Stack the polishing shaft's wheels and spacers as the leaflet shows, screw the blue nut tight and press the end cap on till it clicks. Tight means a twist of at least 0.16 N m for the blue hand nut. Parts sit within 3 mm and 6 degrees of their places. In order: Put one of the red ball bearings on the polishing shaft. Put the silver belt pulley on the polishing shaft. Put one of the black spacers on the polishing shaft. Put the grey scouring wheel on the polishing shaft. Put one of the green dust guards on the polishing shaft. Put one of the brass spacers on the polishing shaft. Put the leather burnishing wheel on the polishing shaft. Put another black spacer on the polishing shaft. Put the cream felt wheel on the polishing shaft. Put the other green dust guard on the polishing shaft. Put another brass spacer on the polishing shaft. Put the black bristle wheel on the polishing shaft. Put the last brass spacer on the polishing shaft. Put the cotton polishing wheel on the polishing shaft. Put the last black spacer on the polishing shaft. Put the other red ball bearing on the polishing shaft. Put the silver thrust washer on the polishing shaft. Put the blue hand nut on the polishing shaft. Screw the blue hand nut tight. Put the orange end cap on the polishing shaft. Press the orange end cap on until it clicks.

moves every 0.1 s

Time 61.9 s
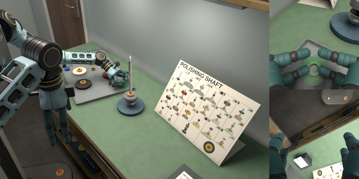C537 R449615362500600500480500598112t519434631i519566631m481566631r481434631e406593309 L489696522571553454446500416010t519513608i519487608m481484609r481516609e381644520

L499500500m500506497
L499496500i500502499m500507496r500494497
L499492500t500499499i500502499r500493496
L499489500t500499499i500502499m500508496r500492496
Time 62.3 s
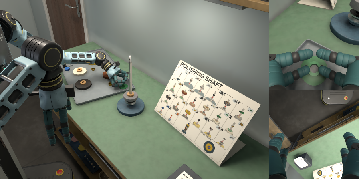C537 R450615362500600500480500598112t519434631i519566631m481566631r481434631e406593309 L489695522571553454446500416004t519511607i519490606m481485609r481516609e381645520

L498486500t500498499i500502499m500508495r500492495
L498478500500498499500
L498470498499495499500t500499500
L498464493499491498500
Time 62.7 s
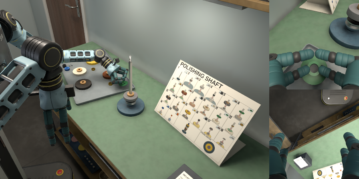C537 R449615362500600500480500598112t519434631i519566631m481566631r481434631e406593309 L489689522572553456448500415000t519509606i519492605m481485609r481516609e377645522

L497459487498487498500r500492495
L496458479499485497500
L496457473499485497500
L495458468499486498500
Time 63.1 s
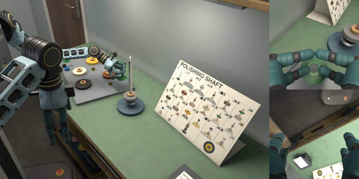C537 R449615362500600500480500598112t519434631i519566631m481566631r481434631e406593309 L488675516580551468462501407000t519509606i519492605m481485609r481516609e368647523

L494459467499488499500
L492459469499490500500
L491459471500492500500
L489457475500495500500
